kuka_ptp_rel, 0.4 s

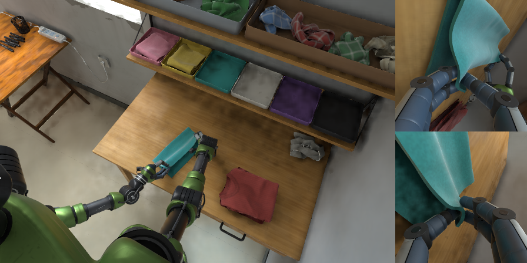R joints -11 32 40 6 -56 -45, 723 -10 809, 56 62 -56, 26 51 82, 0, tips 0 -8 146, 12 7 147, -12 7 147. L joints -31 -17 84 -135 -35 -21, 488 50 813, 76 -31 -58, 64 17 75, 0, tips 0 7 146, 12 -4 148, -12 -4 146. Torso joints 687. Base. Camera 120 -305 2017, 45 22 -86, 46 -89 1

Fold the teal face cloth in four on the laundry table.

R: PTP_REL {A1 1.42, A2 2.54, A3 -5.43, A4 1.36, A5 -0.86, A6 -1.14}
L: PTP_REL {A1 -6.16, A2 2.09, A3 -2.19, A4 8.79, A5 -2.53, A6 -16.89}
